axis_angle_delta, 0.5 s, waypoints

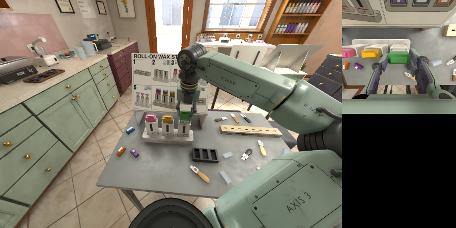R 648 -69 199, 14 -1 -99, -9 -100 0, 49. Base. Camera 241 0 537, 76 0 -65, 0 -100 0

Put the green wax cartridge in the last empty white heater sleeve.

position: -0.1 0.0 -4.1; rotation: 0.55 0.75 -0.38 0.1; gripper: 4.0
base: 0.0 0.0 0.0
